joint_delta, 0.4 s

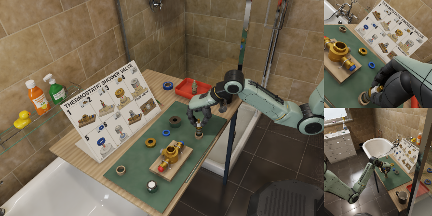R joints -15 7 118 -9 -89 12, 579 120 923, 0 -1 -100, 100 0 0, 11, tips 19 40 148, 31 69 150, 8 71 150, -14 51 67. Torso joints 669. Camera 342 872 1691, 36 -67 -65, -91 -41 -9

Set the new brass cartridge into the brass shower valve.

R495522520497458497489t502524491i498487495m500488495r500500500
